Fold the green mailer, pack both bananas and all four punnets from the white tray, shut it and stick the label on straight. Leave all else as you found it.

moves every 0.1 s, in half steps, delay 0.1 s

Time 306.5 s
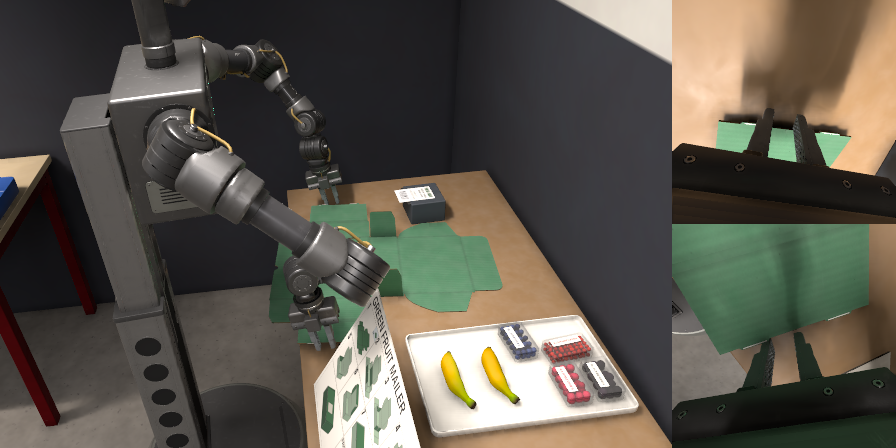C533 R473757513521598494597479493025e493666470 L477756678521598506598478504026e429639698

hold
hold
R502498524510502500500 L499502474
hold
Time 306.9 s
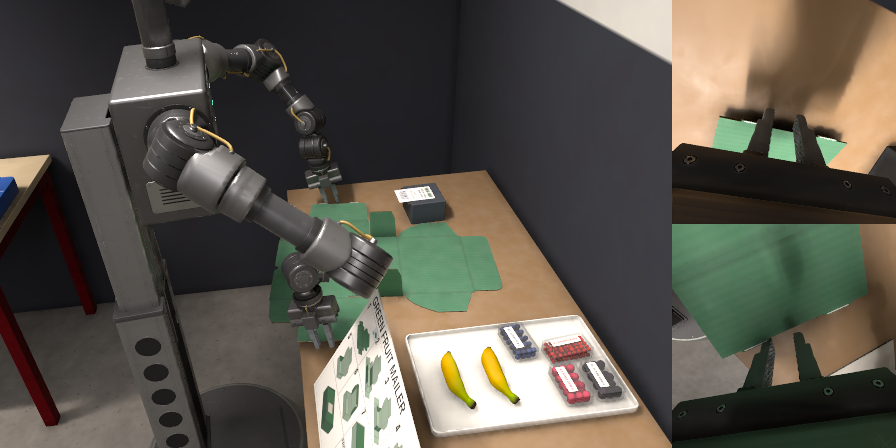C533 R473755513520598493597479485025e494665472 L476755678521598506597479512025e429639699

hold
hold
R500490523510504507500 L499496474490500507500
R501480526511504516500 L500486473488500516500
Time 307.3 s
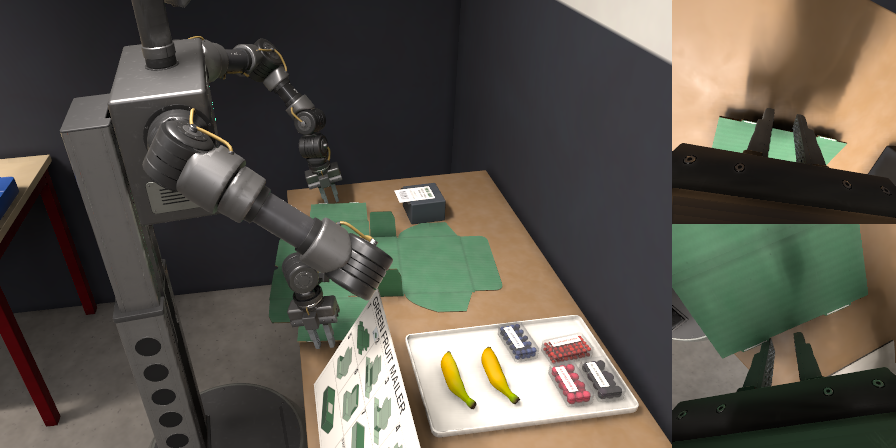C533 R473755513520598493597480486025e494665471 L476755678520598506597479512025e430639698

R502472527513502520500 L500478470489500522500
R501470528512502521500 L501474468490500523500
R503466532510498520500 L502470464492504521500
R504464538509494514500e524460508 L503468460492508517500
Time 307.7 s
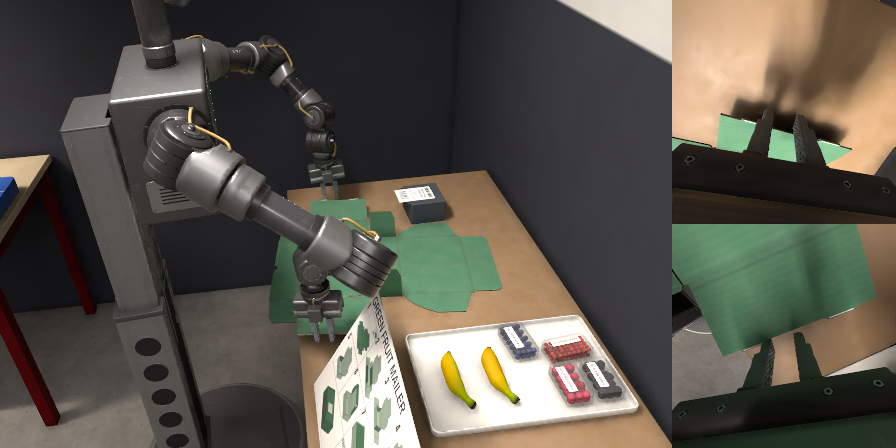C533 R473750515505600496599494485025e497658468 L476749676506600504599494512026e436635696

R503464542507492508500e530458530 L502468454493512510500
R504468545505488504500e528464543 L502472454495512504500
R504474545504488501500e524468548 L502480457496512502500
R504482541503488500500e521468548 L502484464497512500500
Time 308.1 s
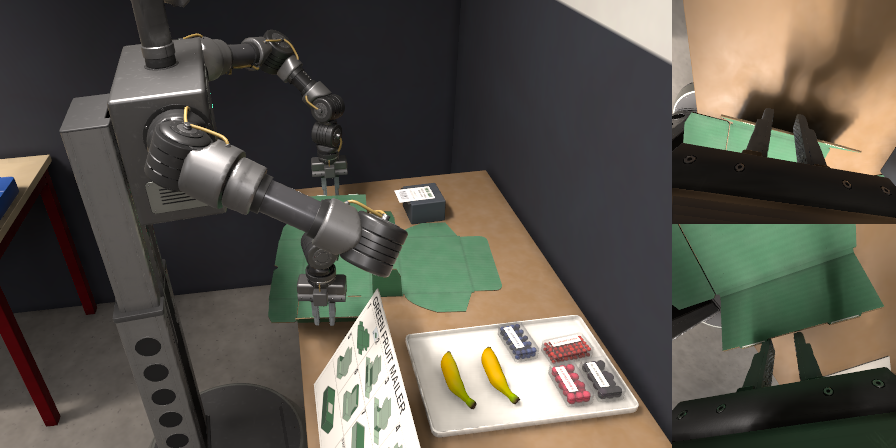C533 R473742522499600499600501494025e503650475 L476742668500600501600500503026e440631694

R502490524e513478532 L501490476
R501496508 L500494493498504499500
R500498483 L498496516
R499496464 L499496534
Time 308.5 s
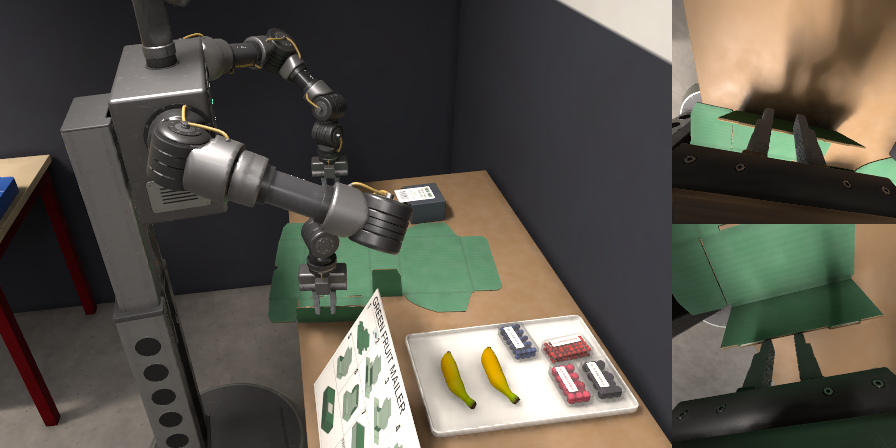C533 R473740526499600499600500498026e505647478 L477740665500600500600500497026e441630695

R498496449 L500498547
R493498450 L494498551
R464500478 L465498526
R432500511 L432500494e460494523
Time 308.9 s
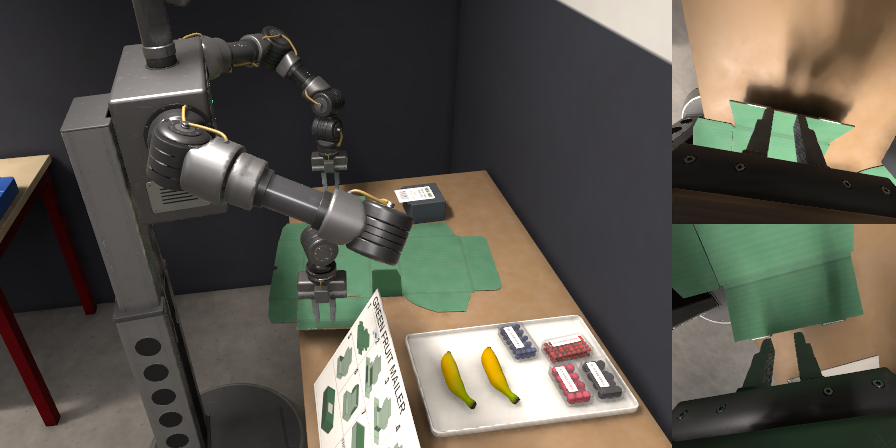C533 R473740517500600500600500497026e504647470 L476740673500600500600500498026e437629697

R413500532e500532593 L412500477
R412500537500498500500e502520621 L409500474
R420506537500496500500e491522626 L416506469500502500500
R429514542500492500500e477540608 L426516462499508502500
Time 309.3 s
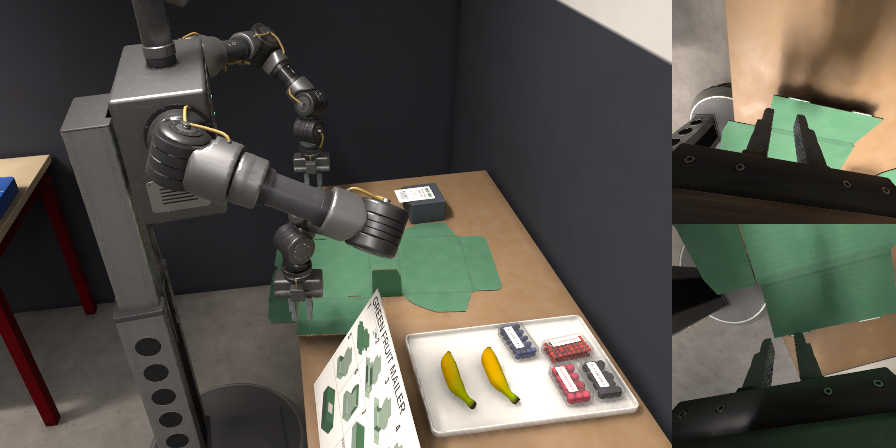C533 R455740523500600500600500498026e503653492 L458740669500600500600500498026e426629703

R451530546500482500500e468548573 L450528453499518502500
R472544547500476500500 L472542451500524500500
R490556533500482500500 L489556462500518500500
R497558518 L494560481
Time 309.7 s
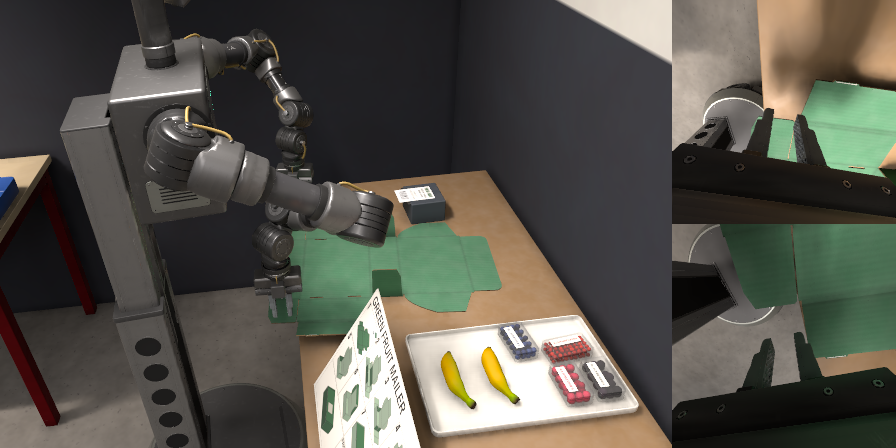C533 R446747532500600500599500511026e497662503 L449747660500600500599500485026e428636700

R500538507 L498538493
hold
L501500498
hold
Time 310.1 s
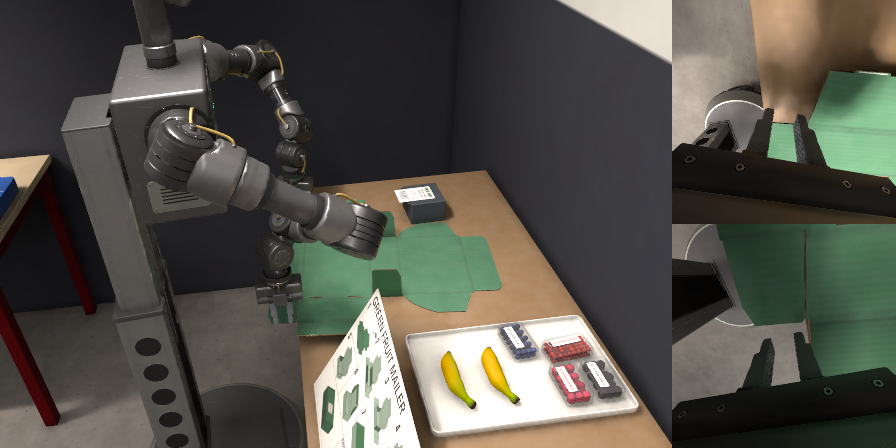C533 R446754533500600500599500512026e495666501 L448753659500600500599500484026e429640699

R501500498
hold
R500502500 L500502500
R499514502 L499512502
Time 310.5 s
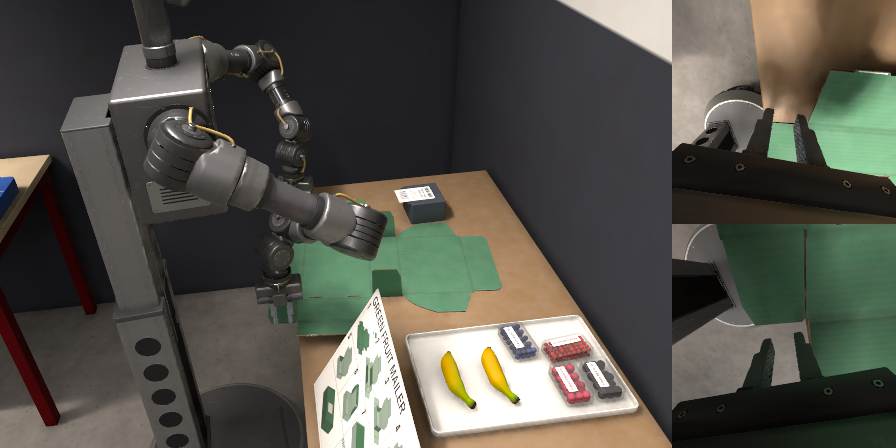C533 R446754533500600500599500512026e495666501 L449754658500600500599500484026e429640699

R499526502 L500524503
R502530501 L500528500500502500500
R500526503 L502522497
R500514507 L500512493
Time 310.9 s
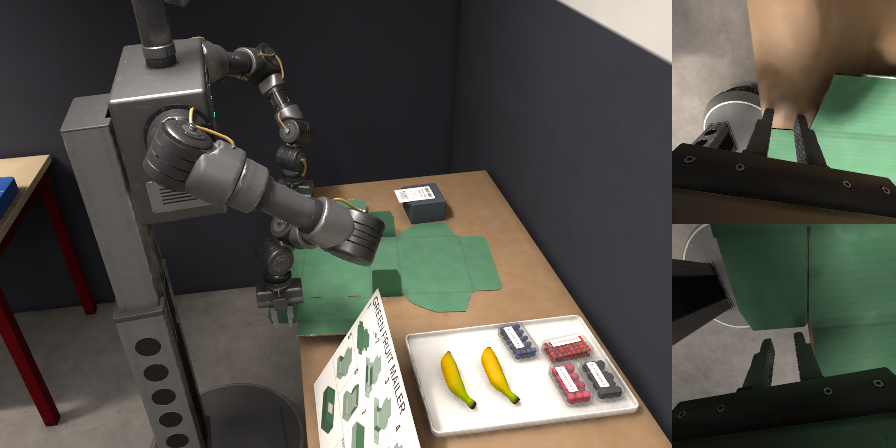C533 R446758534500600500599500512026e493668499 L449758659500600500599500483026e429642697

R499504514 L499504484
R500500523 L498500476
R500498527 L499500472
R500492530 L500498470
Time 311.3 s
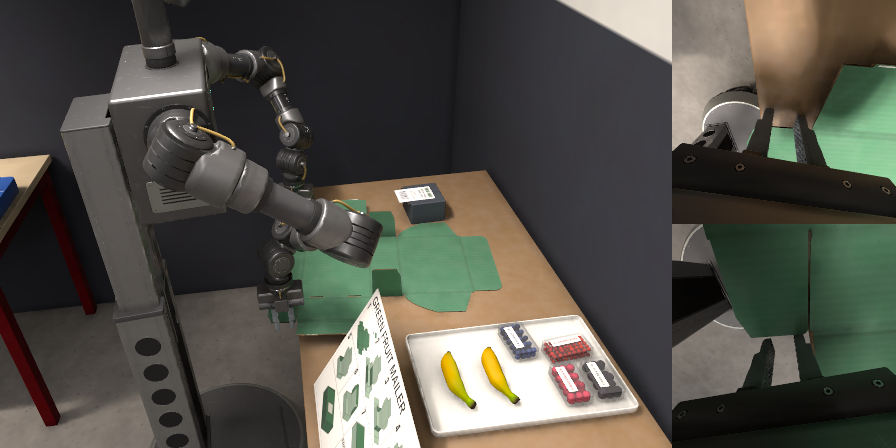C533 R446760535500600499599500512025e492669500 L449759657500600501599500483026e430644696

R500486530 L500496470494502501500
R500488507 L499492494
R500488500 L500488497498500499500
R500488497500500493500 L500488497498500493500
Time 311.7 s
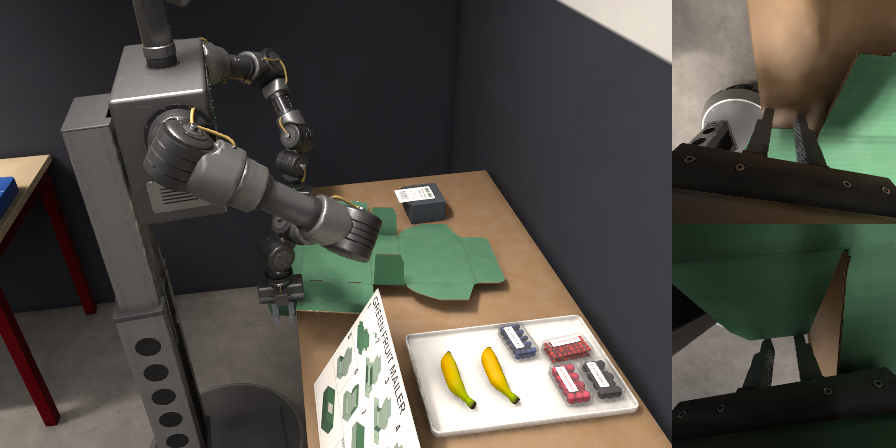C533 R446758539500600500599500512026e492669504 L449758654500600501599500483026e432645695

R500488497502500484500e492498541 L500488500496500485500
R498494503502508477500e482498571 L498494499495492476500e452496524
R498498506502516471500e471500596 L496500499496484472500
R496500505502524477500e466496595 L493502500497476478500
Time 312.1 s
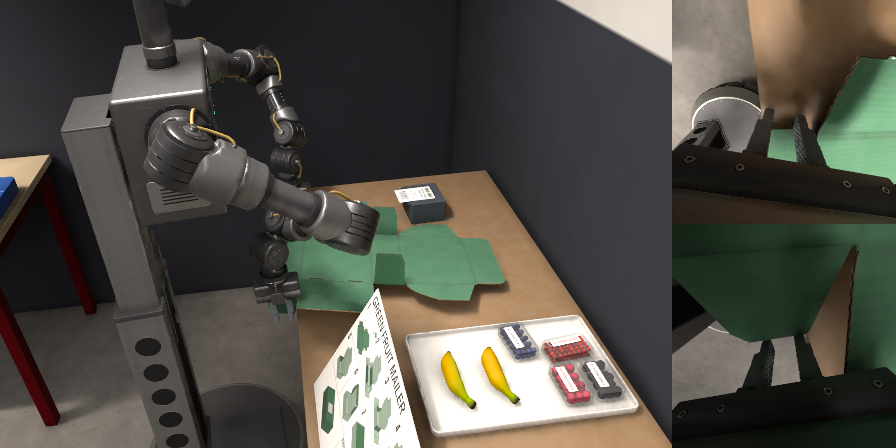C533 R446756539512599500599488508026e489668516 L449756653512599499598488487026e423644699

R496498499502530484500e473490580 L494498505498470486500
R499494494500532493500e486480559 L496492505500468493500
R499490494498528499500e496476542 L499490502501474498500
R500492497e500482523 L500492500500484500500
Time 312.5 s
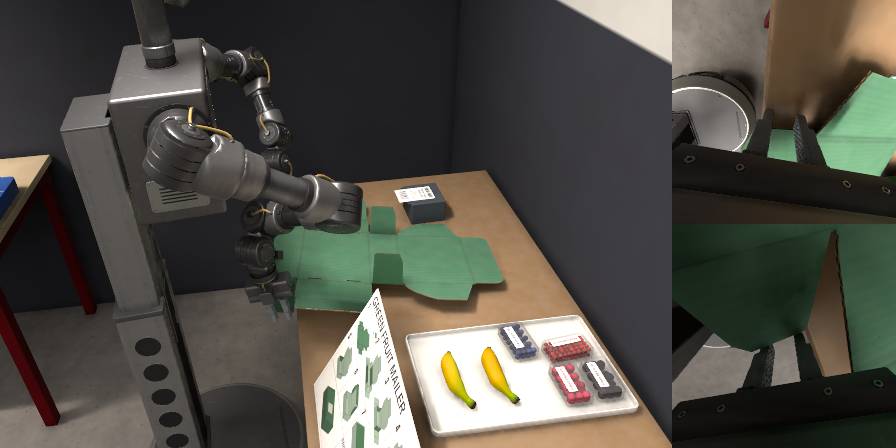C533 R445756538521598498597479488026e486665529 L448755654521598502597479507026e419645701

R501496498500506500500e500492510
hold
hold
hold
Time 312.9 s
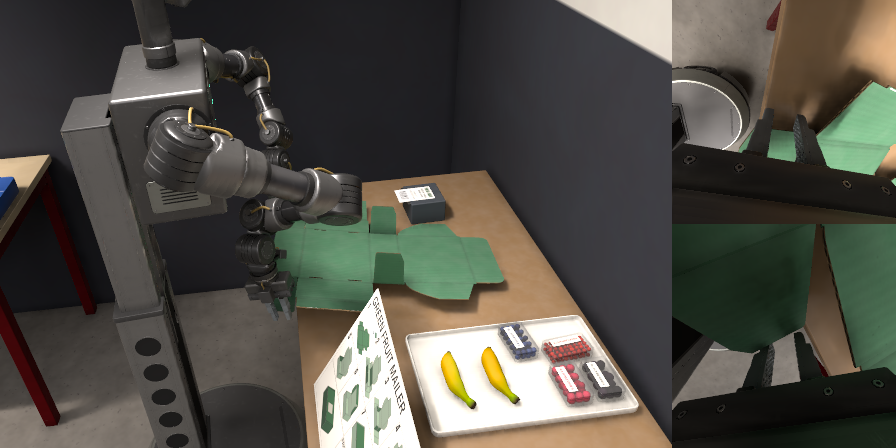C533 R445755538521598496596479483026e486664530 L448755654521598503597479512026e419644701

R501494496500490507500 L503494502498510509500
R502488491500478517500 L502488507500522517500
R504484488500474520500 L506484509500526520500
R504484488502474521500 L504484508502526521500
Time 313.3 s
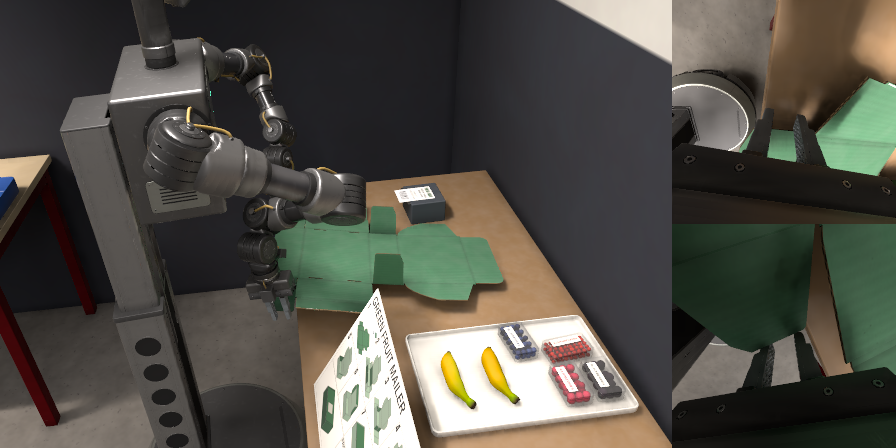C533 R445753537514599498599486493026e492661523 L448753656514599501599486502026e422641701

R503484490503474520500e536484425 L503484510503528520500
R501488488501474518500e527496420 L502488511501526518500
R500502487502484511500e512508437 L502502514500516513500
R499516484e501516458 L502516514
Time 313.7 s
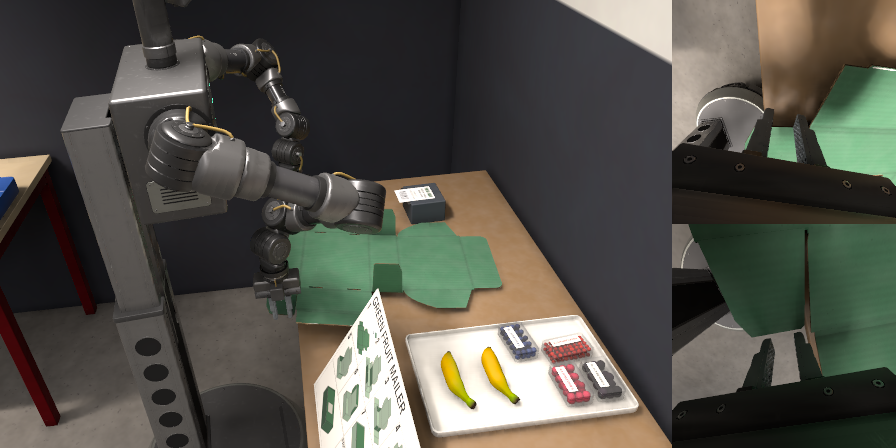C533 R446751535501600500599499511026e497659508 L449751658501600500599499484026e428638699

R499516492e497512480 L500516510
Re499506492
hold
hold
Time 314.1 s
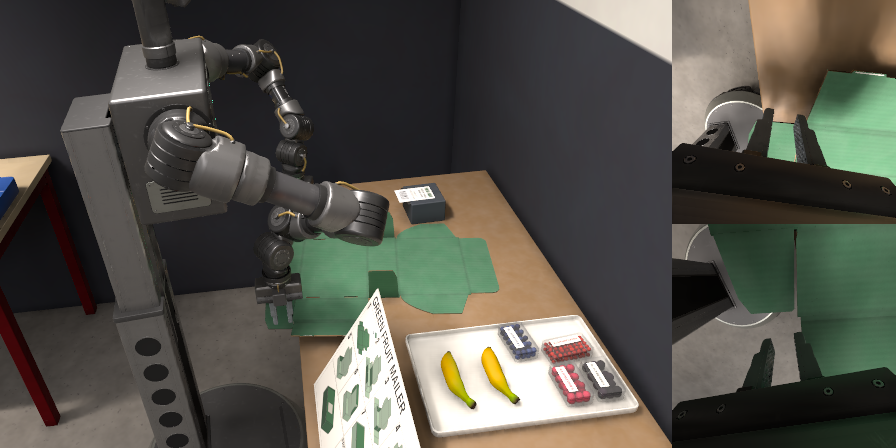C533 R446753533500600500599500512026e497661506 L449753659500600500599500483026e428639699

R501500498
hold
R499502502 L500502500
R488514506500502500500e486524495 L498514499498502499500
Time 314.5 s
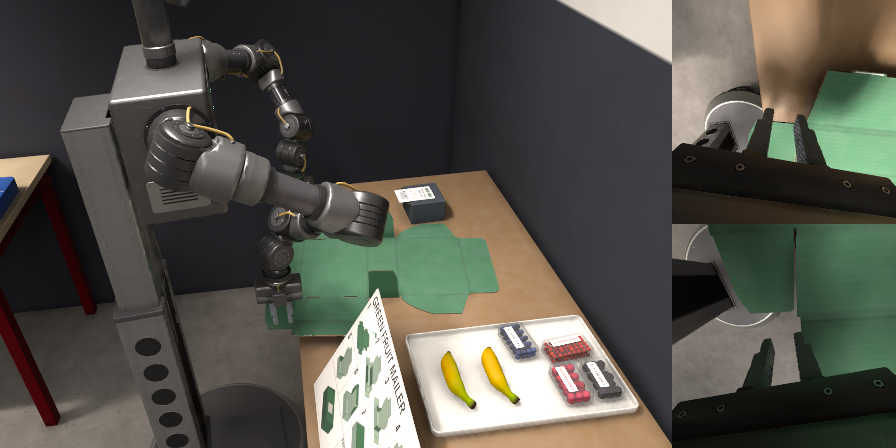C533 R446753533500600500599500512026e497661506 L449753659500600500599500483026e428640699

R480528507500504500500e472544487 L498528499498504499500
R482532504e474542485 L498530499500504500500
R494528505e483524490 L500524497
R501516508500500500500e493510500 L499512492
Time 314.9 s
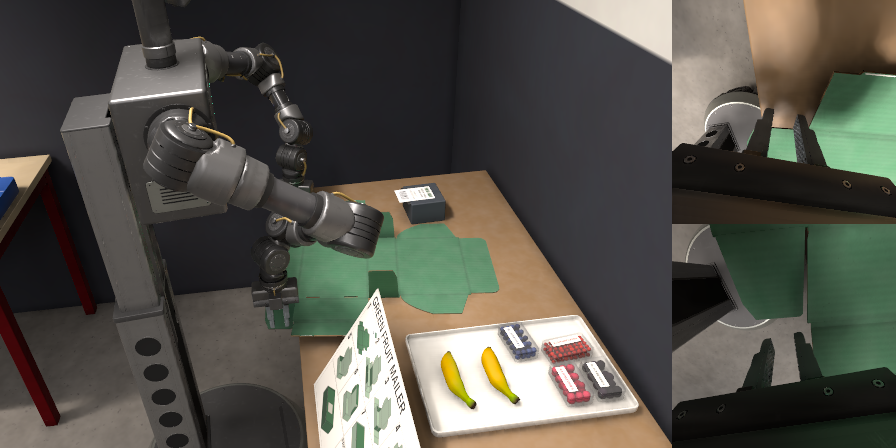C533 R443758534500600500599500510026e493667504 L449758659500600500598500481026e429642698

R502506514 L501504486
R500500523 L501502478
R501498526 L498500473
R501494518 L497498480
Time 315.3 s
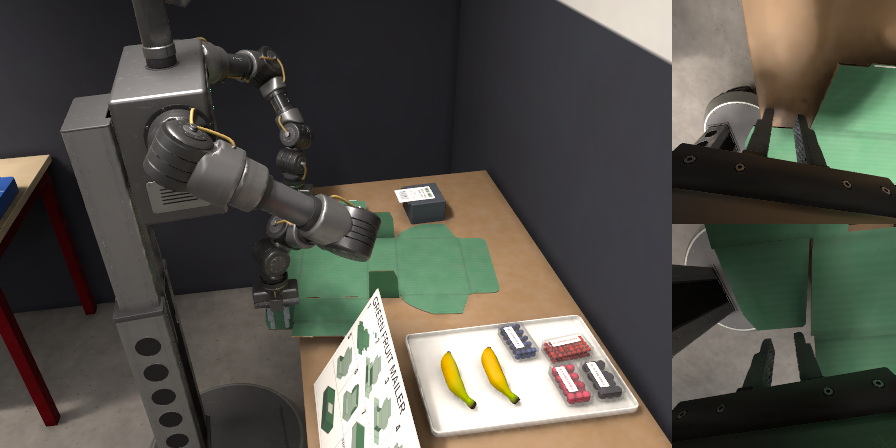C533 R443760538500600500599500510026e492669506 L449759656500600500598500481026e431644696

R501490508 L500494490
R500488500 L500492497
R500488497 L500490500
R500488497500500493500e500490527 L499488502498500493500
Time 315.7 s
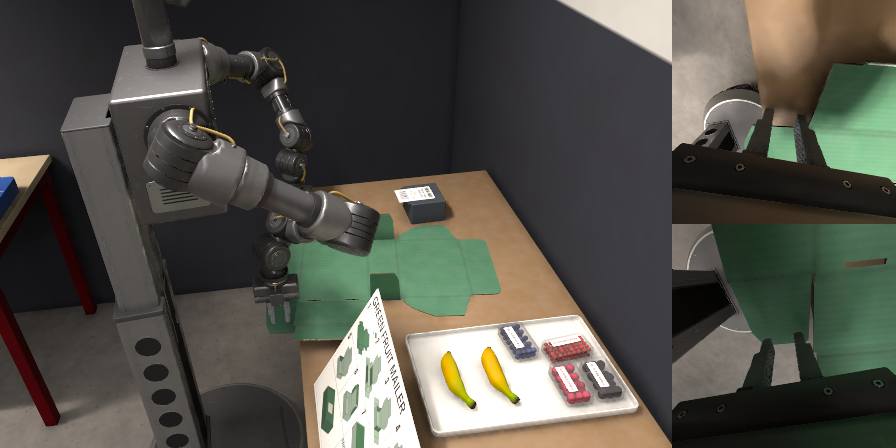C533 R443758539500600500599500510026e492668508 L448758654500600500598500481026e431644696

R498488499499502484500e490492553 L500488500496500485500
R499494502501508476500e473504572 L497494500495492476500
R496500505500516473500e458508589 L496500499496482472500
R495500504501526478500e457500590 L494500501498474476500
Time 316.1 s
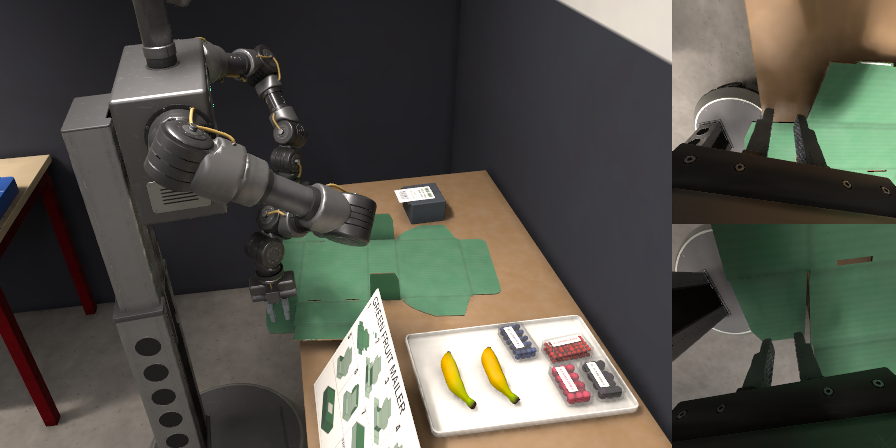C533 R443756539512599500599488506026e487668521 L448756654512599498598488485026e422644700

R496498499501530486500e466490575 L495498504499470484500
R498494493500530493500 L498494503499470494500
R499490494498526499500 L500490503500474500500
R499492494499516502500 L500492500500484500500
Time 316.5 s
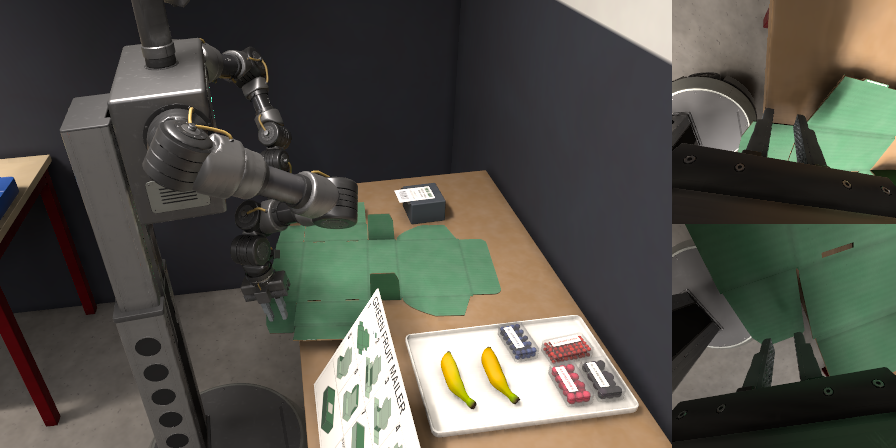C533 R442755539521598497597479486026e483666531 L447755654521598501598479505026e417645701

L499496502
hold
R499500502
hold
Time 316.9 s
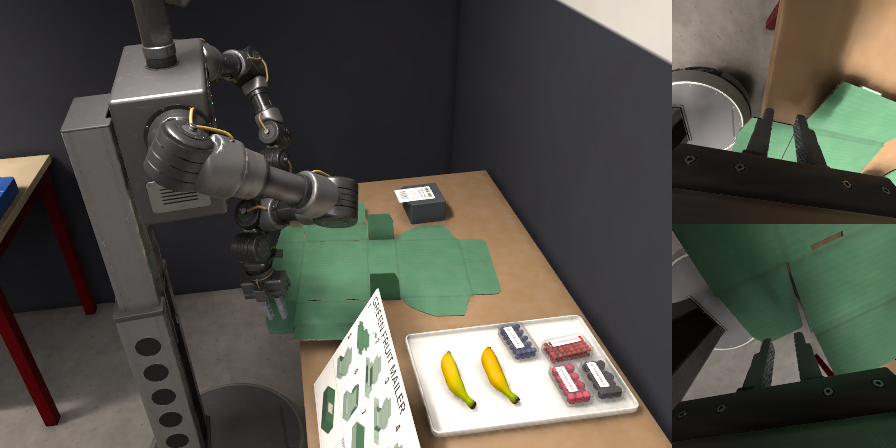C533 R442755539520598496596480482026e483666531 L447755655521598502597479510026e417644701

R501498496500494503500 L502498501501506506500
R502492491500484510500 L502492504500516513500
R503486490500478517500 L504486508501524518500e535476496
R504484488502474521500 L504484511501526518500e539474494
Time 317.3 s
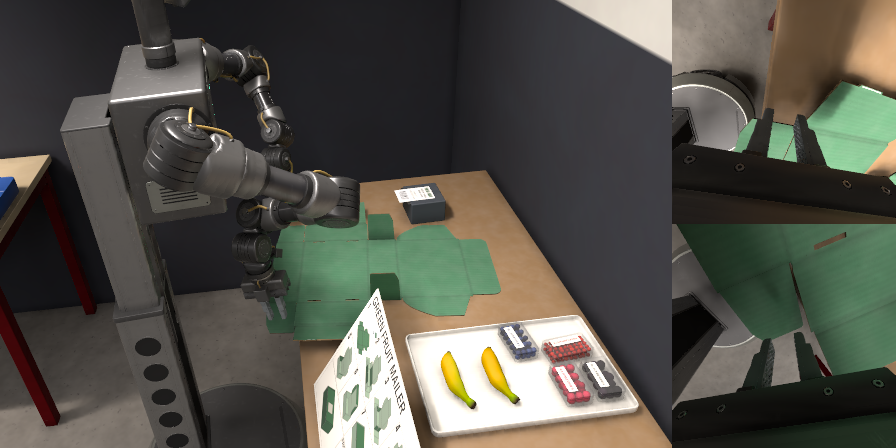C533 R442754538516599497598484489026e488664526 L448754655516599501599484503026e421642701

R502486487502474521500 L504484511501526518500e538476493
R502484487503472520500 L504484511502528521500e536482492
R501492488501478516500 L503492512502522517500e527492490
R501510488 L502510514e512502494
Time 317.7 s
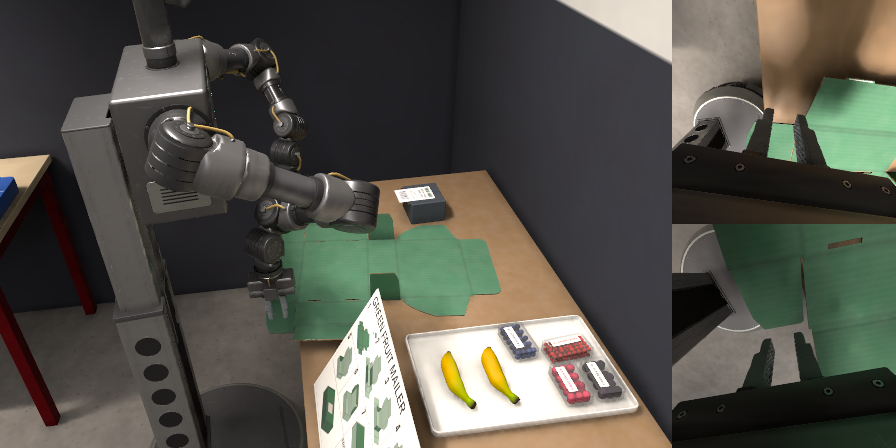C533 R443751536503600499600497506026e495661516 L448751657504600500599496485026e426638700

R497518490500498503500e496520465 L499518512500502503500e502506497
R498512493 L497512508
hold
L500500500
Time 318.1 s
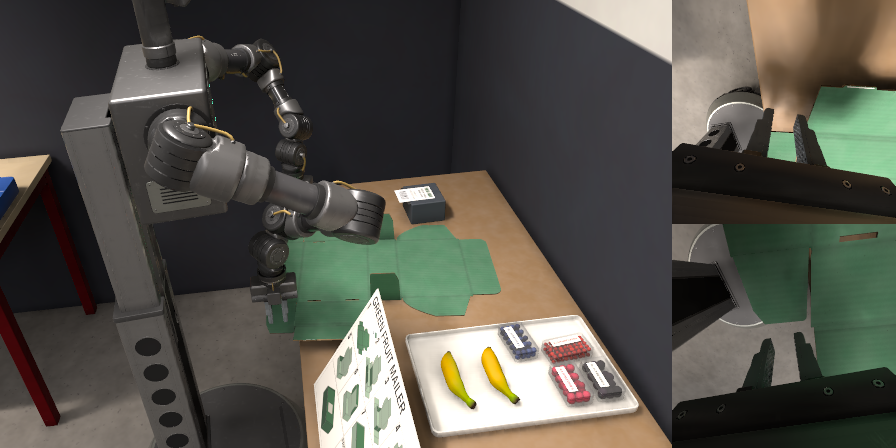C533 R443753534500600500599500510026e495662508 L448753660500600500598500481026e428639699

hold
R501502498 L500502497
R504516488500498500500e495518466 L498516483500498500500
R508530479500496500500e490534437 L496528469
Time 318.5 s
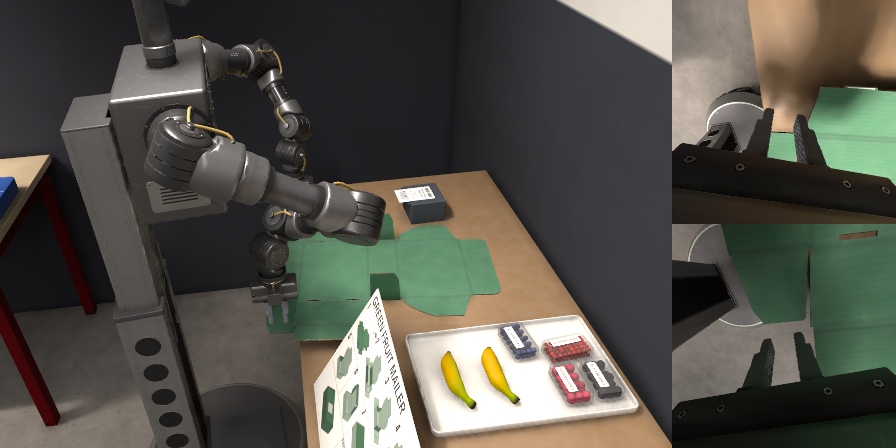C533 R443753533500600500599500511026e495662508 L448753659500600500598500481026e428639699

R509534482e486536439 L498530473500498500500
R505530494e484528461 L500524487
R501516506e490516487 L499514492
R498504516e495506506 L497504488
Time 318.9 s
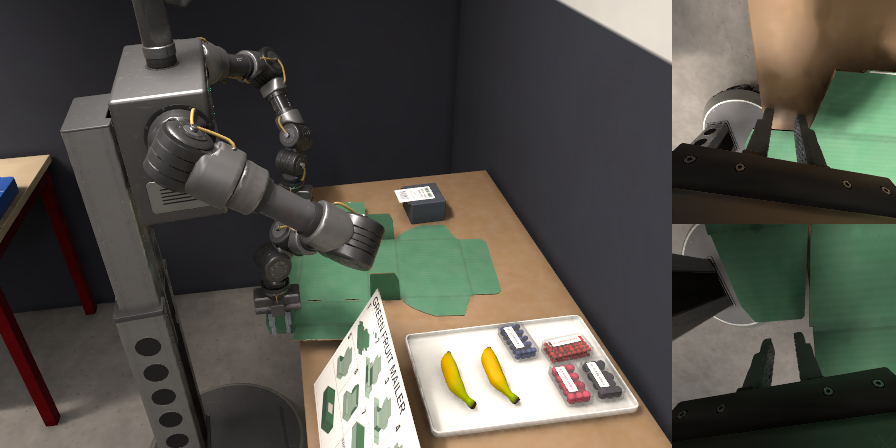C533 R444760531500600500599500512026e492669497 L448759655500600500598500483026e431645696

R498500523e497502520 L497502478
R501498526 L499502472
R502494517 L500498477
R502490507 L501496488
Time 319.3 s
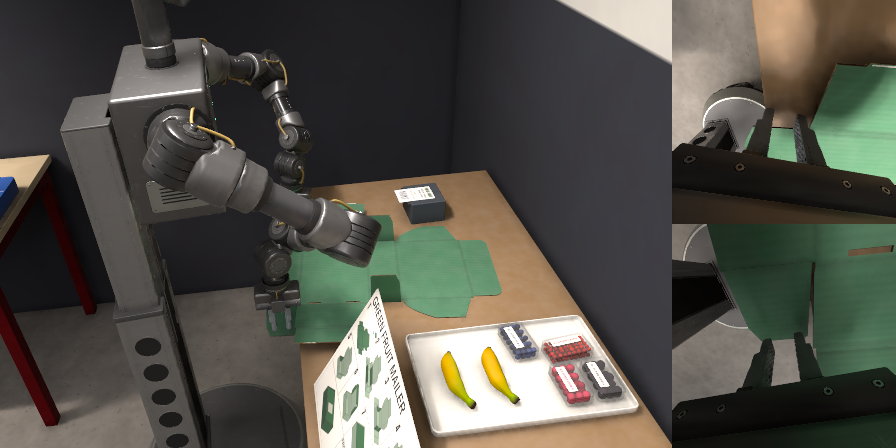C533 R444760535500600500599500512026e492670501 L448759651500600500598500483026e432646694

R500488503 L501490498
R500488500501500498500 L500488500498500499500
R498488499500500493500 L499488502498500493500
R500488497501502486500 L500490500498498483500
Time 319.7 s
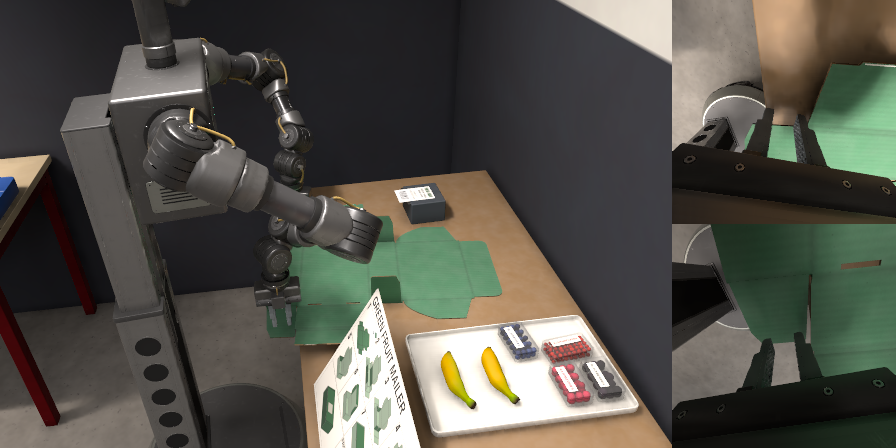C533 R444757535502600500599498512026e492669503 L448757650502600499598498483026e431645695

R497492500501508476500e480504577 L498494499496492475500
R498498503502518471500e465502606 L497498500496484472500
R496500505502526477500e463496602 L496500502497474478500
R496500499501530486500e469492582 L496498505498468486500
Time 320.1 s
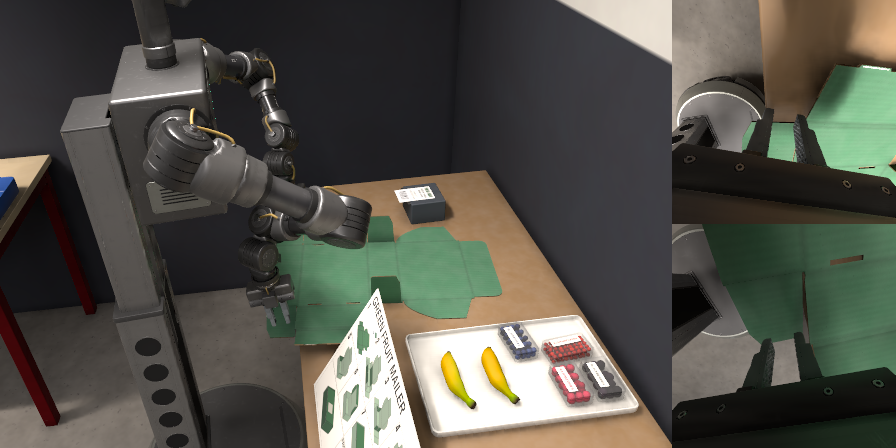C533 R444756536517599501599483503026e489669516 L447756650517599498598483491026e423646699

R498496496498530493500 L499492504500470493500
R500490493498526499500e493488530 L500490503501474498500
R501492496500516500500e499488514 L500492500502484501500
hold
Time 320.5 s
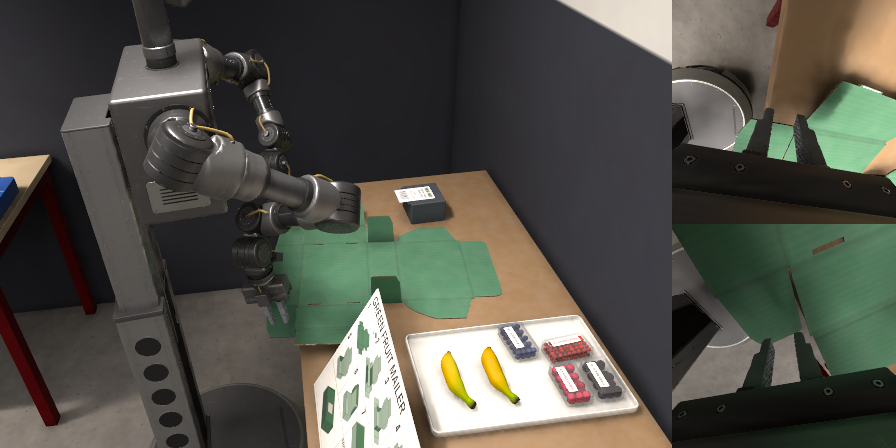C533 R443755535521598497596479484026e485667527 L447755651521598502597479510026e419646700

hold
hold
R499494494500490510500 L502494504500512507500
R501488488500478517500 L504488508499522514500
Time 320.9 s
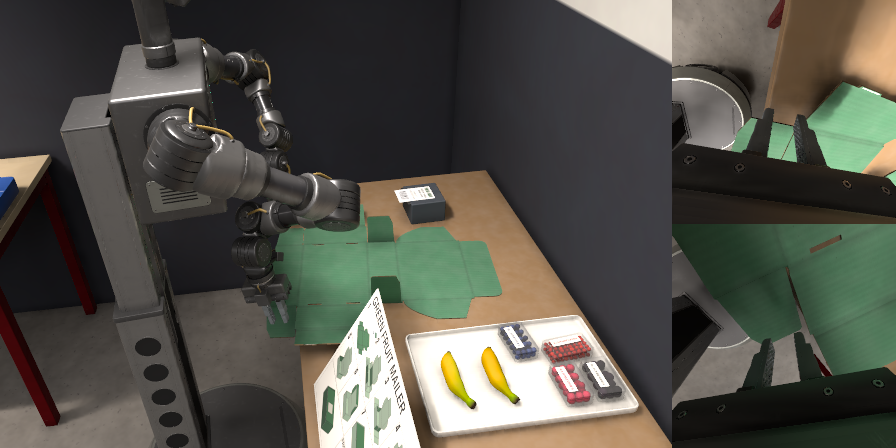C533 R443754535519598497597481486026e486666526 L447754651519598502598481508026e420646700

R505486486501474518500 L504484511500526520500
R504486488501474518500 L503484510502526521500
R501484488500474520500 L503484512502526521500
R501486488501474518500 L503488512501524518500e537480490
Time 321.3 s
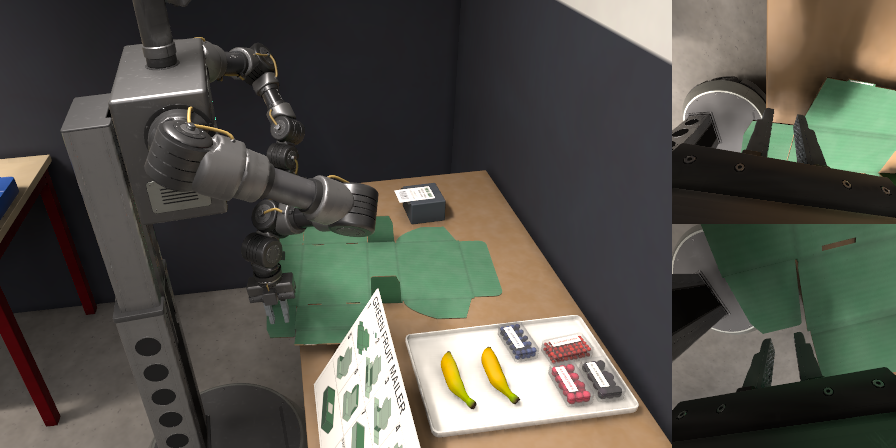C533 R444752533507600499600493502026e493662517 L448751653507600500599493492026e424642700

R501502488502484514500e516500435 L502502514500516513500
R501516488501494506500e499524442 L499516514
R500516490e492526461 L498516509
Re495512484
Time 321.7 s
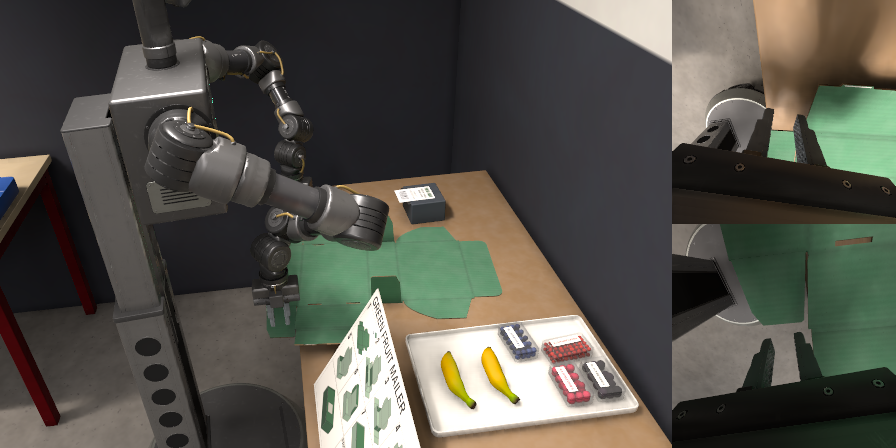C533 R444753530500600500599500512026e496662504 L448753656500600500598500483026e429640698

hold
hold
hold
R500510493504506501474 L503494462500488500500
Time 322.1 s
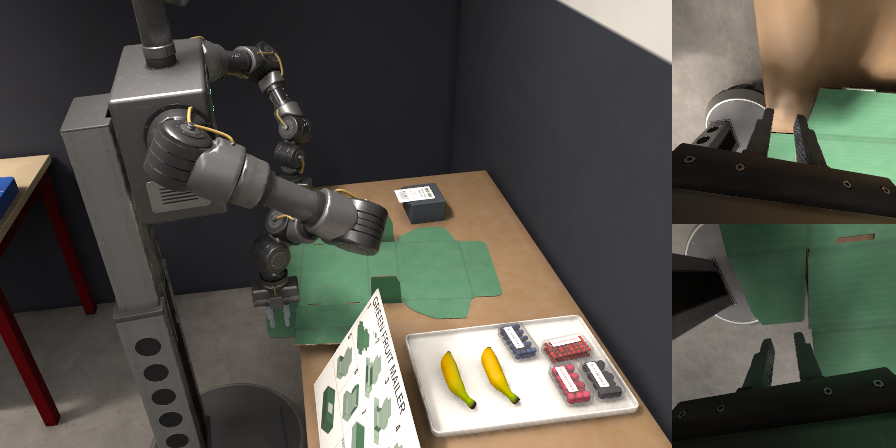C533 R444753530500600499599500512026e496664502 L448753656500600500599500483026e429641698

R502518487507510500500e494522435 L505490424500476500500
R504524481510512500500e486532409 L509490402501476498500
R506524479510512500500e483526410 L510494397501484498500
R504524485510512500500e484518421 L512500394500492500500
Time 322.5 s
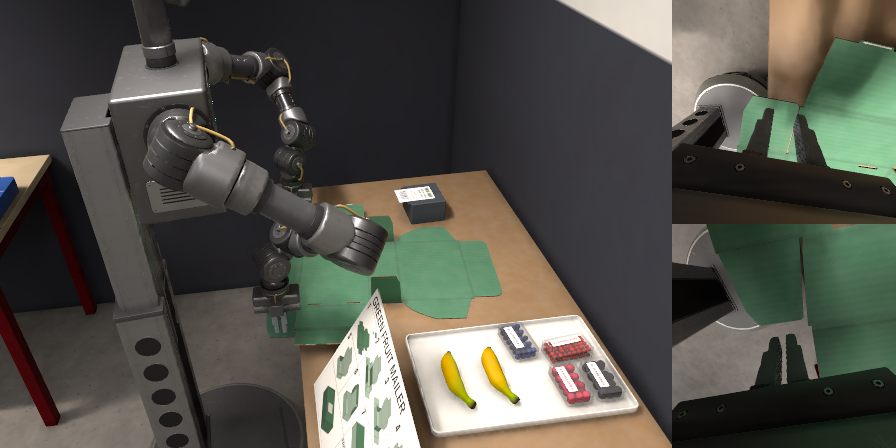C533 R445757527500600505600500505000e494668491 L449751641501600500600499496026e436644693

R503524492510510500500e484512431 L512502391
R502524497510506500500 L512504391
R500522500509502502500 L512508394
R500520503509502502500 L510518407e554534411
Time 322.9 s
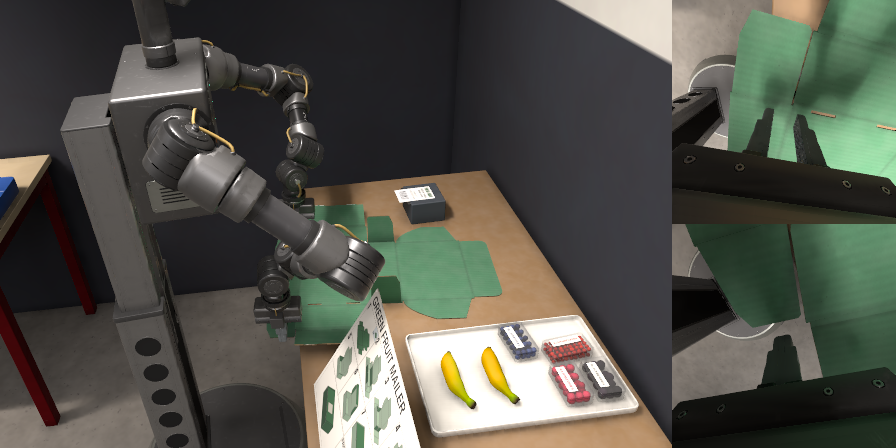C533 R445763526500599512600500499000e490671475 L452752616500600500600500499026e455654671

R499520504508500499500 L506526429
R500520507508500499500 L503524462
R500520507508500499500e476514462 L501518488
R498522509507500500500e471518458 L499514502
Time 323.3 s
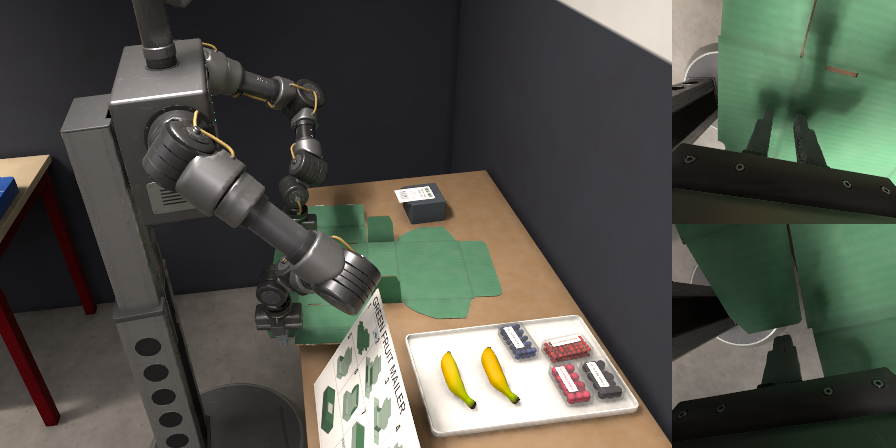C533 R446766527500599516600500499000e488673471 L453757606500600500600500499026e460659661

R501520506507500500500e474516465 L499512502
R501510508 L502510501
R500500510503500500500 L502510501
R501496516
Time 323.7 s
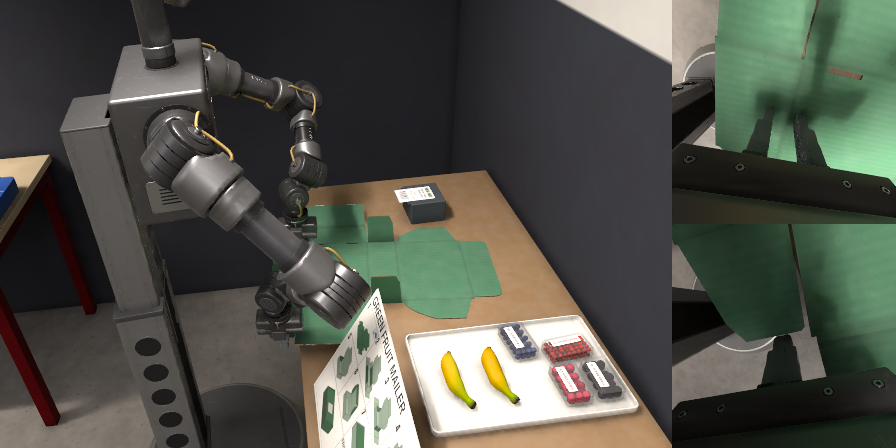C533 R445769528500598520600500499000e484676465 L453758606500600500600500498026e459660661

R502496514
R503494512
R503490512
R503482512500500500500
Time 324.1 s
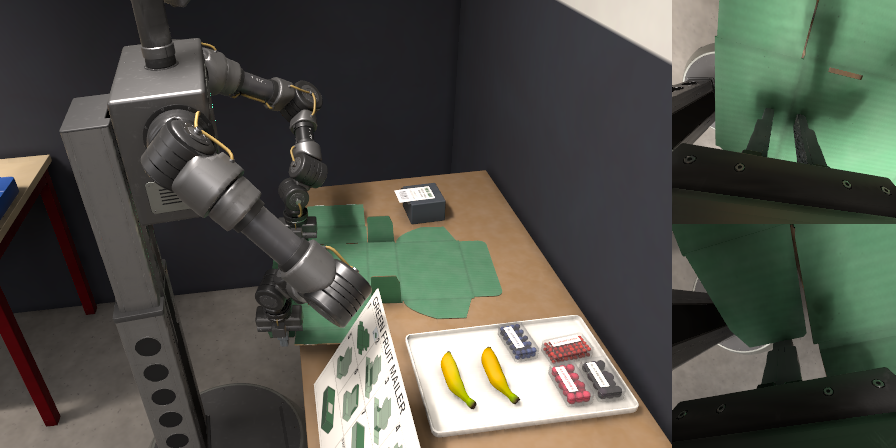C533 R445769530500598520600500499000e484676467 L453758607500600500600500498026e459660662

R503474510497500500500
R503466510496502499500
R503462510494502501500
R502460511492500501500
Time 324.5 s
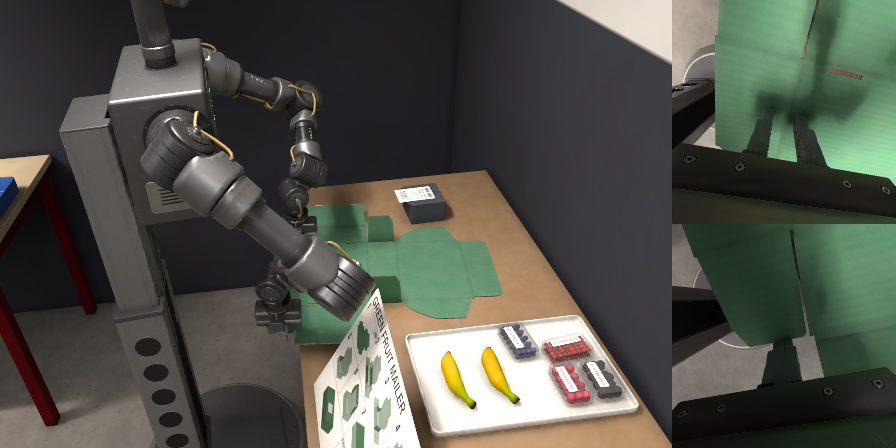C533 R445763529500599516600500499000e487675471 L453758607500600501600500498026e459660661

R502460514489500502500
R502462517487500500500e527482588
R504464518488500499500e529472594
R502476517494500498500e520478567
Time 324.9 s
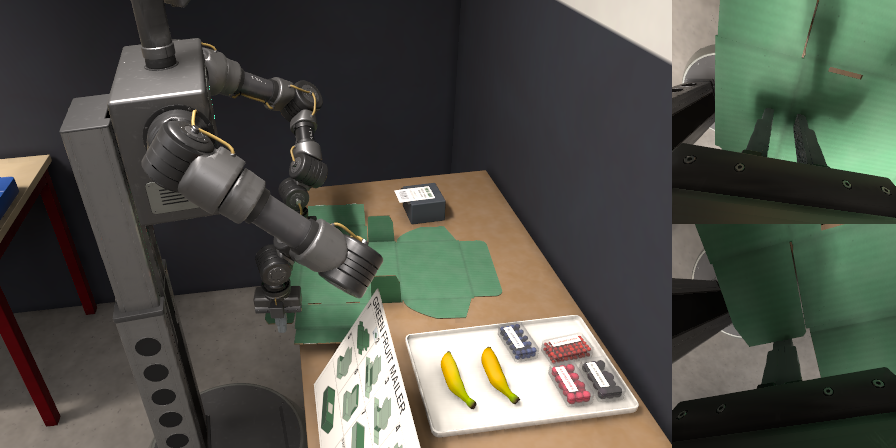C533 R445756530499600507600501499000e490672482 L453758607500600501600500498026e459660662

Re507492528
hold
R503500510
hold
